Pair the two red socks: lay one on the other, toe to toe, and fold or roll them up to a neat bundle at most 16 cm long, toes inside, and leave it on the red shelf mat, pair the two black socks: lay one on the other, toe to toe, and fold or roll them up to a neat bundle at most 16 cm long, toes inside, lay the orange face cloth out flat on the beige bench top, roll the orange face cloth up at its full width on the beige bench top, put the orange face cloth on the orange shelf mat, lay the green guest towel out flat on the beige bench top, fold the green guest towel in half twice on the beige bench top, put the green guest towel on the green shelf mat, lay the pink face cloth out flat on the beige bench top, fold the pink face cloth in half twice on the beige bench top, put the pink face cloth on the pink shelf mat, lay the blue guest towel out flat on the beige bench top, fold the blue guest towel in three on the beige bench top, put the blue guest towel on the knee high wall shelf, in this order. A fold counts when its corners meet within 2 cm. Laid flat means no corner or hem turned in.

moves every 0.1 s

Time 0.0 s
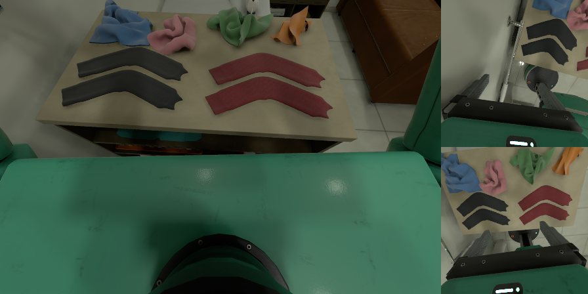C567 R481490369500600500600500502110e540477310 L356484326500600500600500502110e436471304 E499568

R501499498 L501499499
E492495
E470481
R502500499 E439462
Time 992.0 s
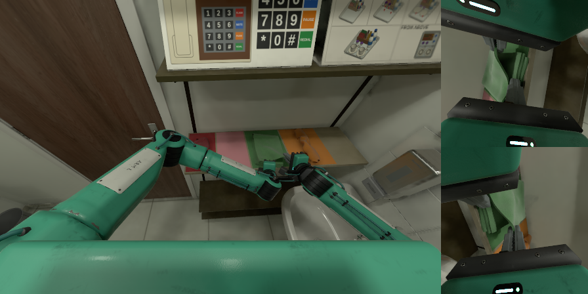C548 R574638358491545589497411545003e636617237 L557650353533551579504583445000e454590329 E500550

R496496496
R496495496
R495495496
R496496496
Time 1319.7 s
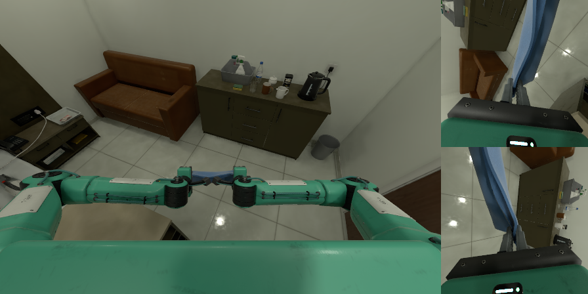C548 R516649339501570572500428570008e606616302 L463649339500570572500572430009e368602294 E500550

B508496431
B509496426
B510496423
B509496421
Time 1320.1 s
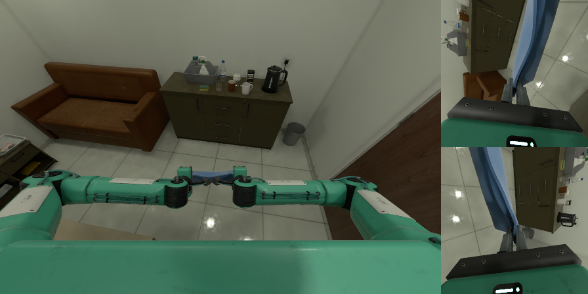C548 R516649339501570572500428570008e606616302 L463649339500570572500572430009e368602293 E500550

B509496422
R501499498 B509496424
B509496428
L500499499 B508497434
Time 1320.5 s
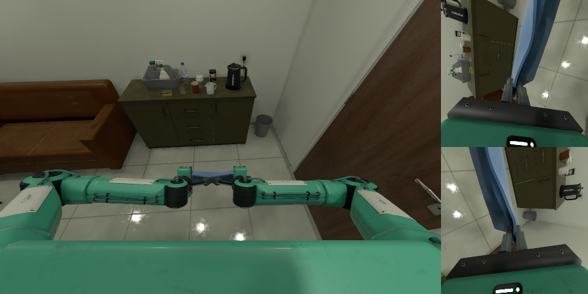C548 R516649339501570572500428570008e606616301 L462649339500570572500572430009e368602294 E500550

B507497442
B506497450
B504498459
B503499470
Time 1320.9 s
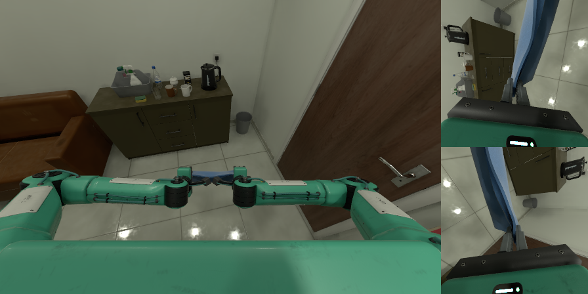C548 R516649339500570572501428570008e607616300 L462649339500570572500572430009e369602296 E500550

B502499482
hold
hold
hold
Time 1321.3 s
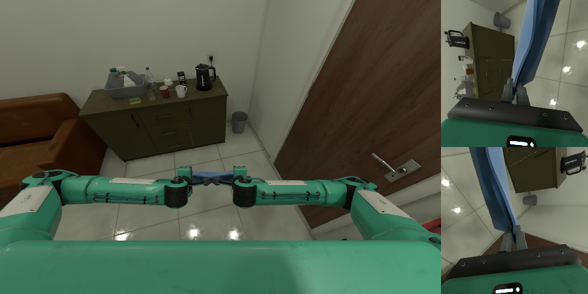C548 R516649339501570572500428570008e608616299 L462649339500570572500572430009e370602298 E500550

hold
hold
hold
hold
hold
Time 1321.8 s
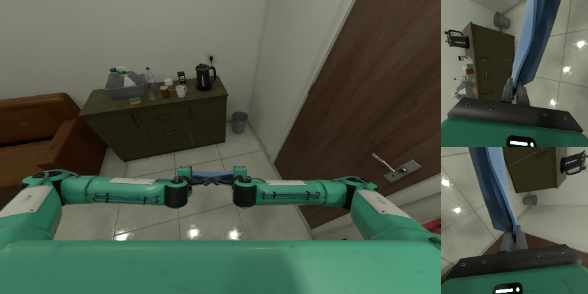C548 R516649339501570572500428570008e608616299 L462649339500570572500572430009e370602298 E500550

hold
hold
hold
hold
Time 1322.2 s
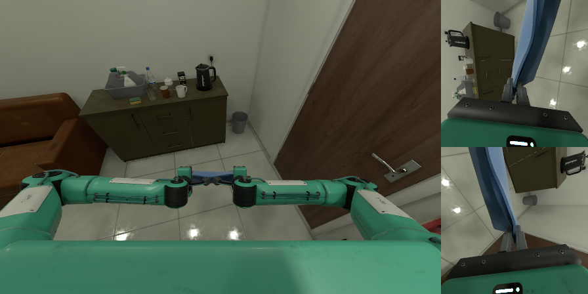C548 R516649339501570572500428570008e608616299 L462649339500570572500572430009e370602298 E500550

hold
B500500499
B502501494
B506502484
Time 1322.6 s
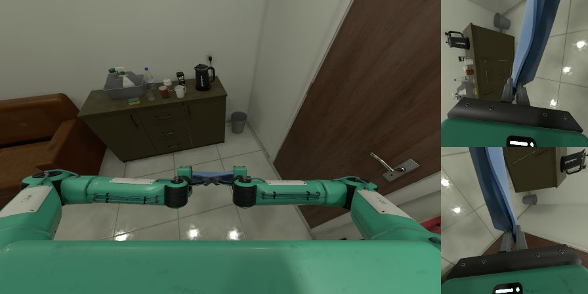C548 R516649339501570572500428570008e608616300 L463649339500570572500572430009e370602297 E500550

B510504472
B513505462
B516507452
B520508443
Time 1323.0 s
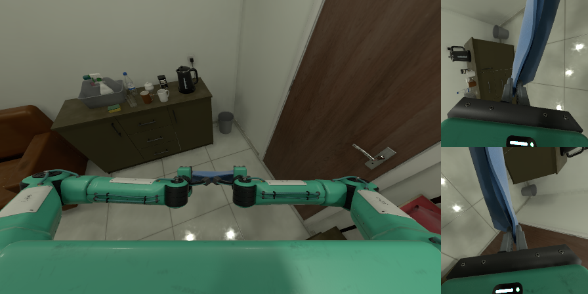C548 R516649340501570572500428570008e607616301 L462649339500570572500572430009e369602294 E500550

B523509435
B525509429
B526509424
B527509422
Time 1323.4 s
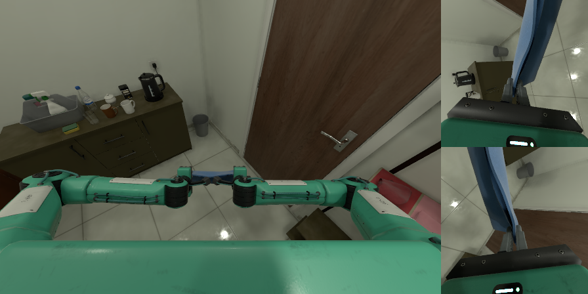C548 R516649339501570572500428570008e607616301 L463649339500570572500572430009e369602293 E500550

B527510422
B527510422
B526510425
B524509430
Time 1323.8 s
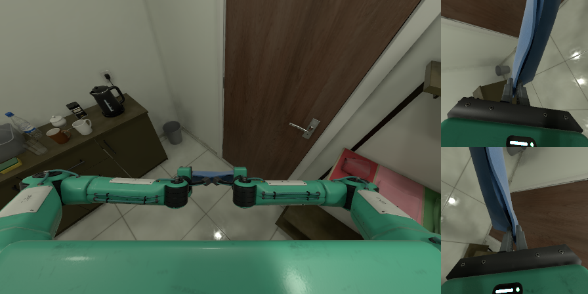C548 R516649339501570572500428570008e609616299 L463649339500570572500572430009e370602298 E500550

B522508436
B519507444
B516506453
B513505463
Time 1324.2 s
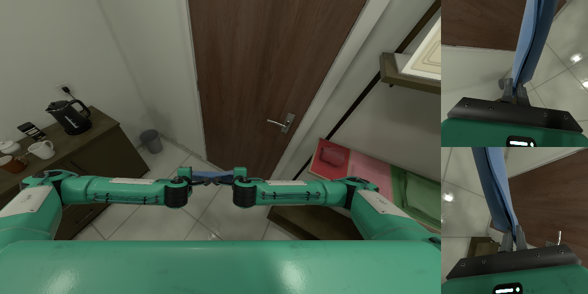C548 R516649339501570572500428570008e607616300 L462649339500570572500572430009e369602295 E500550

B509504473
B505502485
B502501493
B501501492
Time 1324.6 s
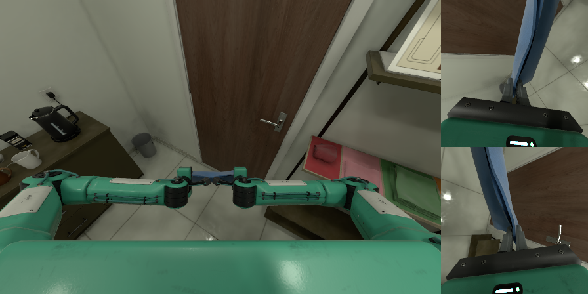C548 R516649339501570572500428570008e608616299 L462649339500570572500572430009e370602297 E500550

B502501482
B504501472
B506501462
B507501452
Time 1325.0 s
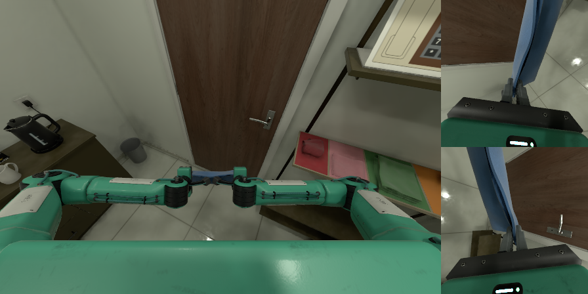C548 R516649339501570572500428570008e607616301 L463649339500570572500572430009e369602295 E500550

B508502444
B508502437
B509502431
B510502426
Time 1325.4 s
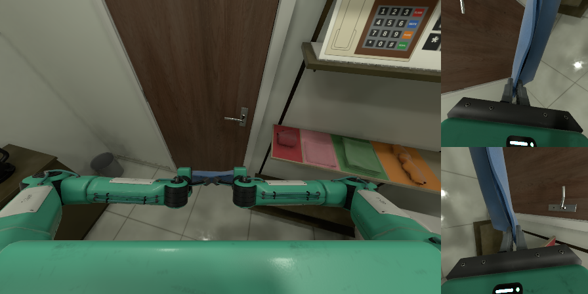C548 R516649339501570572500428570008e606616302 L463649339500570572500572430009e368602294 E500550

B511502422
B511502420
B511503420
B511503421
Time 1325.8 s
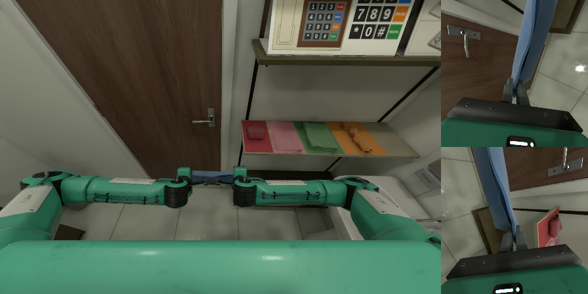C548 R516649339501570572500428570008e606616302 L462649339500570572500572430009e368602293 E500550

B511502423
B511502427
B510502431
B509502437
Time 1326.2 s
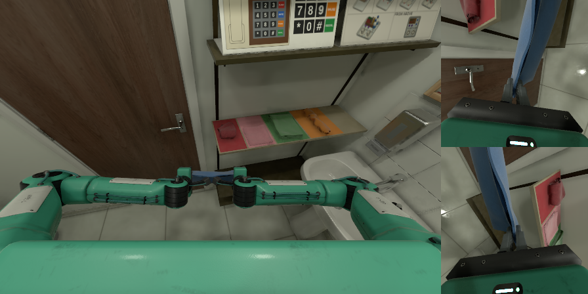C548 R516649339501570572500428570008e606616301 L463649339500570572500572430009e368602294 E500550

B507502445
B506501454
B505501463
B504501472
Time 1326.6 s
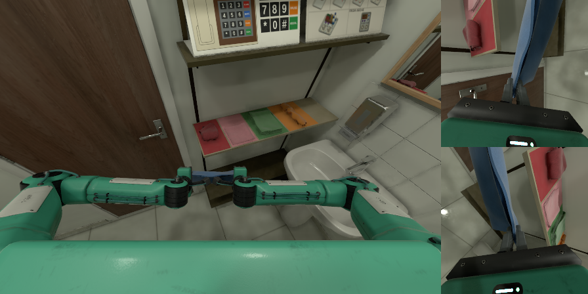C548 R516649339501570572500428570008e608616299 L462649339500570572500572430009e370602298 E500550

B502501482
hold
hold
hold
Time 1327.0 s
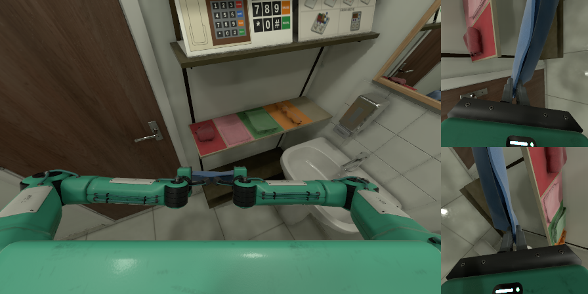C548 R516649339501570572500428570008e608616299 L463649339500570572500572430009e370602298 E500550

hold
hold
hold
hold
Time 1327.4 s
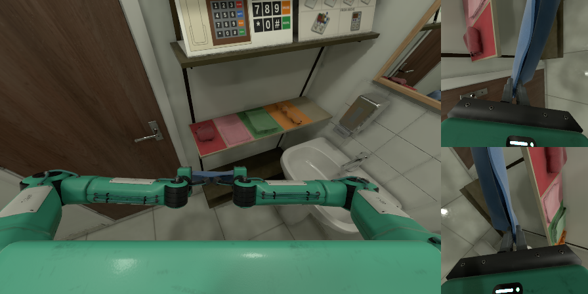C548 R516649339501570572500428570008e608616299 L462649339500570572500572430009e370602298 E500550

hold
hold
hold
hold
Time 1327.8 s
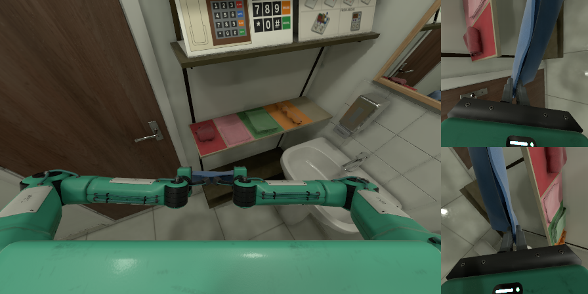C548 R516649339501570572500428570008e608616299 L462649339500570572500572430009e370602298 E500550

hold
hold
hold
R506499513500495500500 L508499504500495500500
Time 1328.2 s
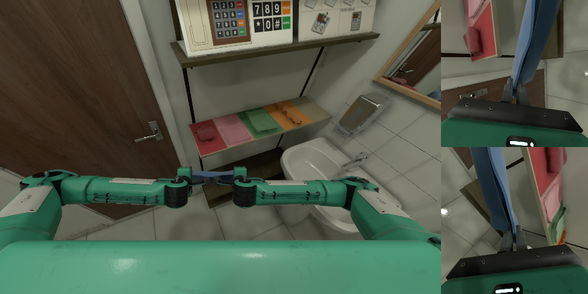C548 R516649340500570572500428570008e608616299 L463649339500570572501572430009e370602298 E500550

R512500528500490500500 L516500510500490500500
R516500536500488501500 L521500512500488501500
R516500536500487501500 L520500512500487501500
R515499534500487501500 L519499511501487500500
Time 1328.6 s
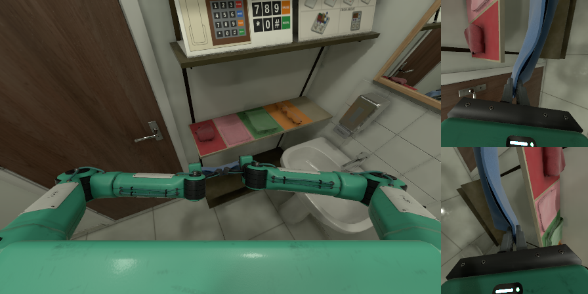C548 R522649355487570570488428569008e618606298 L471650345486570570513572432009e383609304 E500550

R514499533500487500500e522473500 L518499510501488500500
R513499533500487500500 L518499510500488500500
R513498532500488500500 L516499510500488500500
R509498520501492500500 L510499506500493500500
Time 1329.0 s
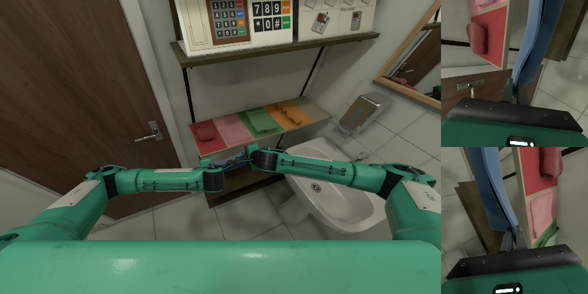C548 R528649369475570567476428566008e626596298 L478649349474570567524572435009e398614309 E500550

hold
hold
L498499498
R499499499
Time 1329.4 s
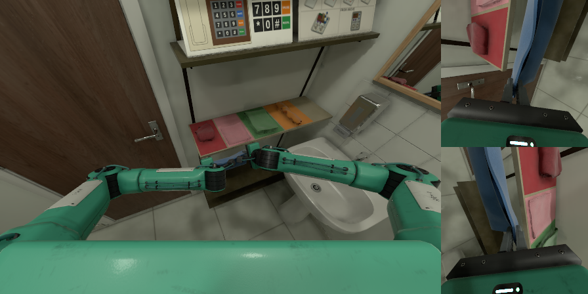C548 R528649369474569567475428565008e628595298 L479649350474570567525572435009e400615310 E500550

L500500499500499500500
R500499500500499500500 L500499499
R499499499
L499499499
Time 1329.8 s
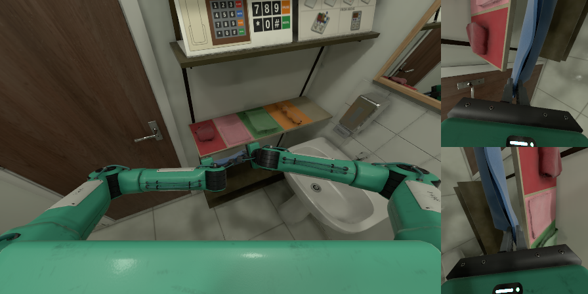C548 R528649370473569567475428565008e627595298 L478649350473570567525572435009e400615310 E500550

R499499498500500499500
hold
hold
hold
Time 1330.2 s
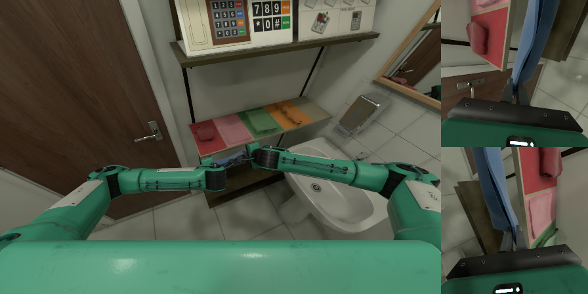C548 R528649369474570567475428565008e627595298 L478649350473570567525572435009e400615310 E500550

hold
hold
hold
hold
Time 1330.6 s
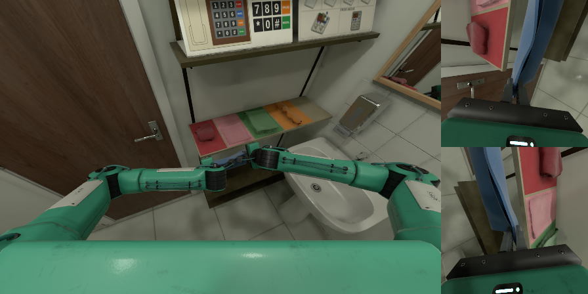C548 R528649369474570567475428565008e627595298 L478649350473570567525572435009e400615310 E500550

hold
hold
hold
hold
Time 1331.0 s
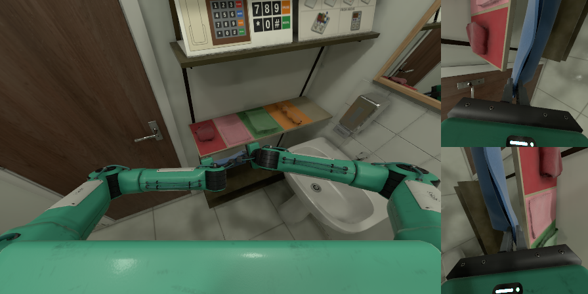C548 R528649369474570567475428565008e627595298 L478649350473570567525572435009e400615310 E500550

hold
hold
hold
hold
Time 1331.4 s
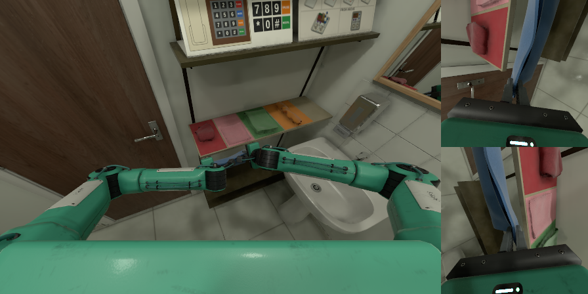C548 R528649369474570567475428565008e627595298 L478649350473570567525572435009e400615310 E500550

hold
hold
hold
hold
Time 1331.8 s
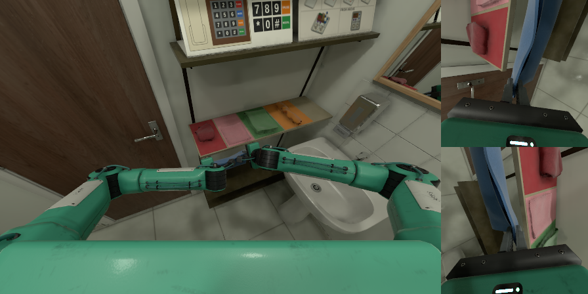C548 R528649369474570567475428565008e627595298 L478649350473570567525572435009e400615310 E500550

hold
hold
hold
hold
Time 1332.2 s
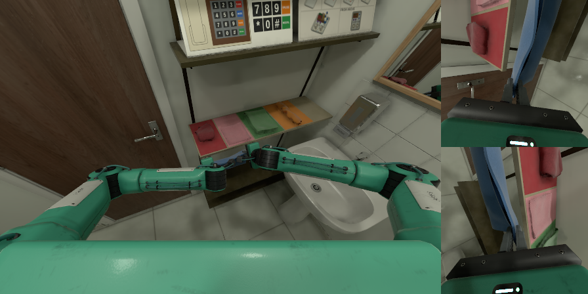C548 R528649369474570567475428565008e627595298 L478649350473570567525572435009e400615310 E500550

hold
hold
Re499509495
Re497522487
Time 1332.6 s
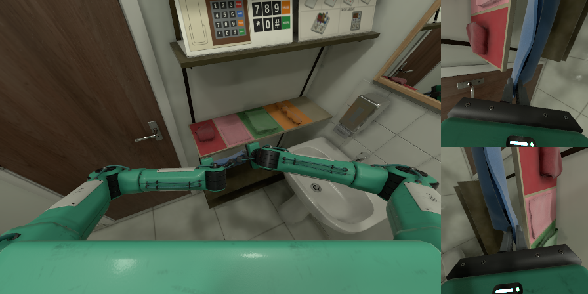C548 R528649369474570567475428565008e627596297 L478650350474570567525572435009e400615310 E500550

Re495531482
Re492533480
Re490534479
Re487534479
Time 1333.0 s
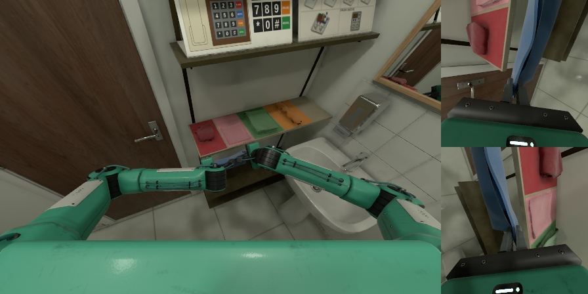C548 R528649369474570566475429565008e624610289 L478650350474570567525572435009e400615310 E500550

Re485534478
Re482534478
Re479534478
R499499499e475534477
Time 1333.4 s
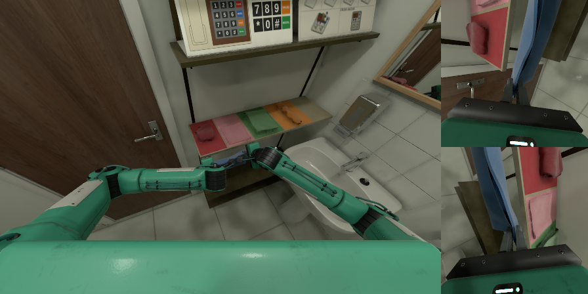C548 R528649369474570566475429565008e617624279 L478650350474570567525572435009e400615310 E500550

Re472533477
Re468531477
Re465530477
Re461529477
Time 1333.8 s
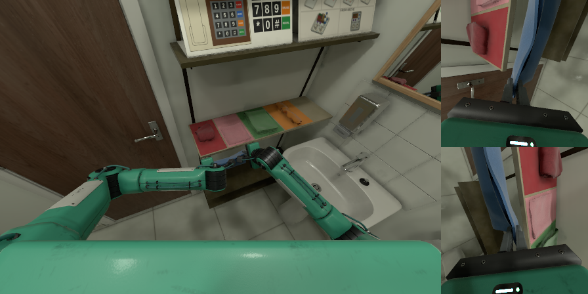C548 R528649370473570567475428565008e604638269 L478650350474570567525572435009e400615310 E500550

Re457527478
Re454524479
Re453520481
Re467512488
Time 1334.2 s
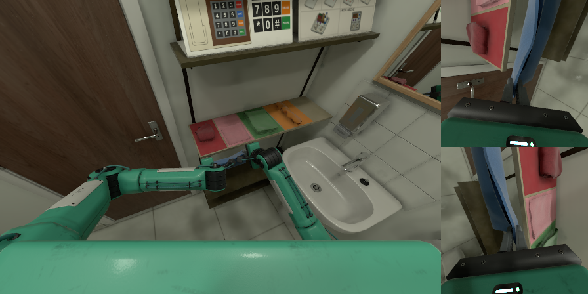C548 R528649370473570567475428565008e585649259 L479650350474570567525572435009e400615310 E500550

R500499499
L500499499
hold
hold
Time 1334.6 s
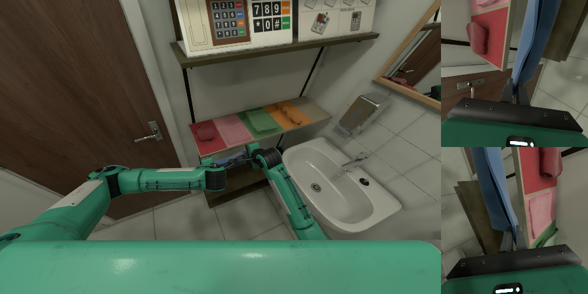C548 R528649370474570567475428565008e582650258 L478650350474570567525572435009e400615310 E500550

hold
hold
R500501499 L500501499
R500504499e499505501 L500504499e499502502
R500507499e499510501 L500507499e499506502
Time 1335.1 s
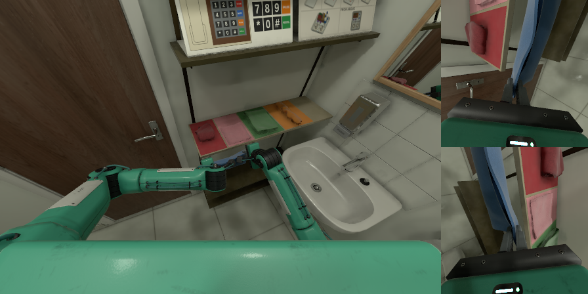C548 R528650370474570567475428565008e582649258 L478650350474570567525572435009e400614310 E500550

R500510499e499513502 L500510499e499511501
R500513499e500515502 L500513499e499514500
R499516499e500518502 L500516499e499518500
R500519499e501520502 L500519499e499520500
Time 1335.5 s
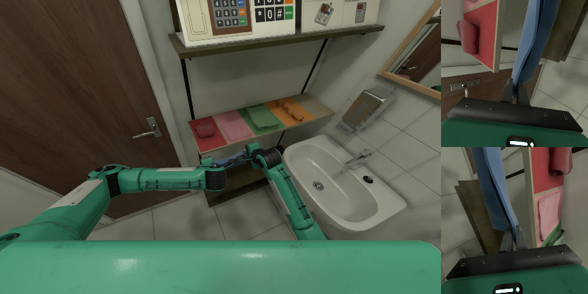C548 R528649370474570567475428565008e582649258 L479650350474570567525572435009e400613310 E500550

R500522499e501521501 L500522499e499521499
R500525499e501521499 L500525499e499522499
R500525498e500521499 L500525499e499522498
R500521498e500520500 L500521499e499521499
